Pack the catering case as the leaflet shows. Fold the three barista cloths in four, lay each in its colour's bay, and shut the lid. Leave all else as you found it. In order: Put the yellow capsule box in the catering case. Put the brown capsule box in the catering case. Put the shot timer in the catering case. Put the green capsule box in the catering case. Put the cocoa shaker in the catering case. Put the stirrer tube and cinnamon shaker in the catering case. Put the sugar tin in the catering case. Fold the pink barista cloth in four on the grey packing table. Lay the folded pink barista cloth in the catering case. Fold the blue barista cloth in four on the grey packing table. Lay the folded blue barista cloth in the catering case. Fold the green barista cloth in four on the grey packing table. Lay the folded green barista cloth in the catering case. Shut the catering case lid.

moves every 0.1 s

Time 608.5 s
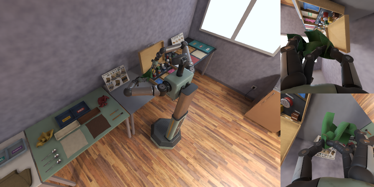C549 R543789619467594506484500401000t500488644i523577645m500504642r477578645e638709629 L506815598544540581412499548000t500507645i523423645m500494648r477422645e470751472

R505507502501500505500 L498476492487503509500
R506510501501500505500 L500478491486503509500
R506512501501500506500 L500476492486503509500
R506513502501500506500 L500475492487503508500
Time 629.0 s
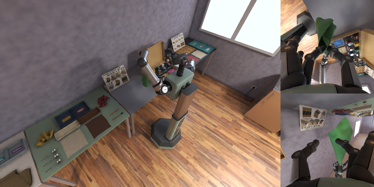C549 R561844614402517495505500400045t500468645i523603629m500531647r477602629e682775627 L515773593515599504480499598000t500507644i523423645m500494648r477422645e506687511

L501499497499514502500
L502500497500514502500
L501500497501514502500e505499506
L501499497501515502500e505500505
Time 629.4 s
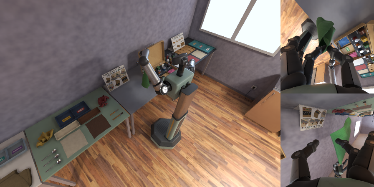C549 R561844614402517495505500400045t500468645i523603629m500531647r477602629e682775627 L515773593512599501502499600000t500507644i523423645m500494648r477422645e509686513

L501499497501515502500e507498505
L500499497501514502500e507497504
L501499497501514503500e504498504
L501500497501515503500e502501504
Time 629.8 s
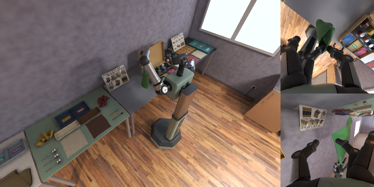C549 R561844614402517495505500400045t500468645i523603629m500531647r477602629e682775627 L515773592509600500524498597000t500507644i523423645m500494648r477422645e511684514

L501500497501515502500
L501499496501514502500
L501498496501514502500
L502499497501515502500e503499503
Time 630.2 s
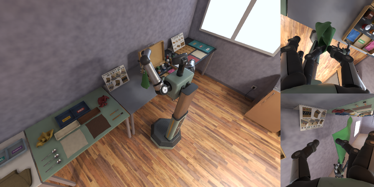C549 R561844614402517495505500400045t500468645i523603629m500531647r477602629e682775627 L516773592506600499545498589000t500507644i523423645m500494648r477422645e513683514

L501500497501514502500e500502503
L501500497501514502500e501501502
L501499497501514502500
L501499497501513502500
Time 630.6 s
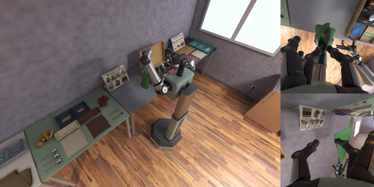C549 R561844614402517495505500400045t500468645i523603629m500531647r477602629e682775627 L516773591502600500564499577000t500507644i523423645m500494648r477422645e514683514

L501499497501511502500e500500501
L501499497501508502500e497503502
L500500498500505501500e497504503
L499500498500502500500
